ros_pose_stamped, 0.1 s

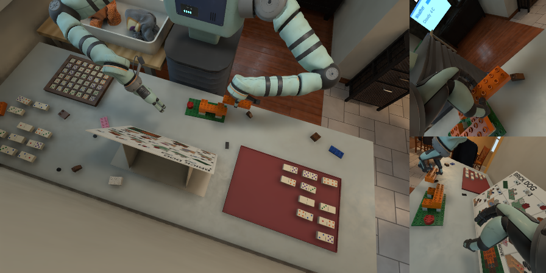R 404 -67 897, -27 15 -95, 52 85 -1, 46, tips 12 10 104, 18 68 105, 4 69 105. L 244 234 826, 17 2 -99, 98 7 17, 17, tips 14 -18 91, 14 -58 92, 6 -38 53. Base. Camera 777 199 1597, -39 -6 -92, -30 95 6
right_pose: {position: {x: 0.4036, y: -0.0671, z: 0.8974}, orientation: {x: -0.267, y: -0.951, z: -0.038, w: 0.152}}
right_gripper: {position: 0.0457}
right_thumb: {thumb_x: 0.0124, thumb_y: 0.0102, thumb_z: 0.1045}
right_index: {index_x: 0.0179, index_y: 0.0683, index_z: 0.1050}
right_middle: {middle_x: 0.0036, middle_y: 0.0687, middle_z: 0.1049}
left_pose: {position: {x: 0.2440, y: 0.2337, z: 0.8264}, orientation: {x: 0.677, y: 0.731, z: 0.067, w: 0.054}}
left_gripper: {position: 0.0169}
left_thumb: {thumb_x: 0.0140, thumb_y: -0.0184, thumb_z: 0.0909}
left_index: {index_x: 0.0143, index_y: -0.0583, index_z: 0.0921}
left_middle: {middle_x: 0.0057, middle_y: -0.0376, middle_z: 0.0533}
base: {forward: 0.0000, left: 0.0000, turn_left: 0.000}

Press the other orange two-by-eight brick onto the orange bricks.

right_pose: {position: {x: 0.4036, y: -0.0669, z: 0.8976}, orientation: {x: -0.267, y: -0.951, z: -0.038, w: 0.152}}
right_gripper: {position: 0.0461}
right_thumb: {thumb_x: 0.0125, thumb_y: 0.0102, thumb_z: 0.1045}
right_index: {index_x: 0.0179, index_y: 0.0684, index_z: 0.1051}
right_middle: {middle_x: 0.0036, middle_y: 0.0689, middle_z: 0.1049}
left_pose: {position: {x: 0.2438, y: 0.1991, z: 0.8291}, orientation: {x: 0.674, y: 0.734, z: 0.062, w: 0.053}}
left_gripper: {position: 0.0019}
left_thumb: {thumb_x: 0.0142, thumb_y: -0.0222, thumb_z: 0.0894}
left_index: {index_x: 0.0152, index_y: -0.0522, index_z: 0.0900}
